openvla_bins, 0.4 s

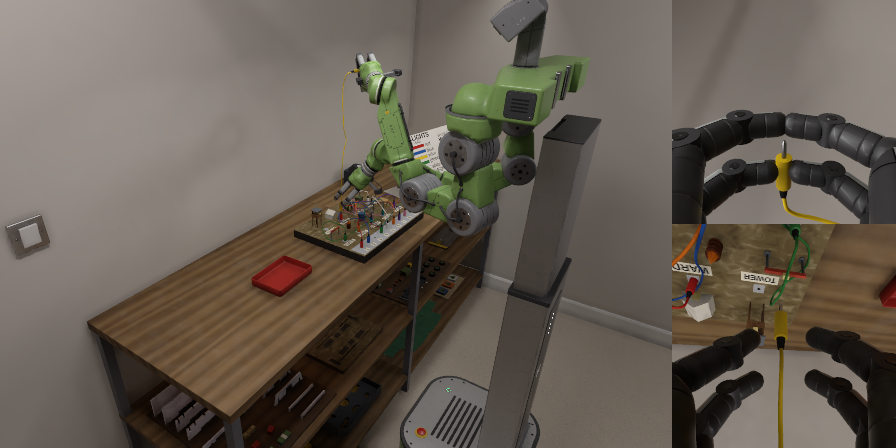R 26 -95 1726, -55 60 58, -40 42 -82, 32, tips 18 -24 146, 18 24 146, -18 24 146, -18 -24 146. L 92 -509 1531, -16 -53 83, 16 82 56, 0, tips 18 6 130, 18 -5 130, -18 -11 128, -18 12 129. Base. Camera 921, 0 -89 -47

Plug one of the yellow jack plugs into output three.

124 130 131 127 128 129 51 128 129 128 128 126 127 128 126 127 128 131 128 128 128 128 128 128 128 0 128 128 128 128 128 128 128 128 128 128 128 128 128 128 128
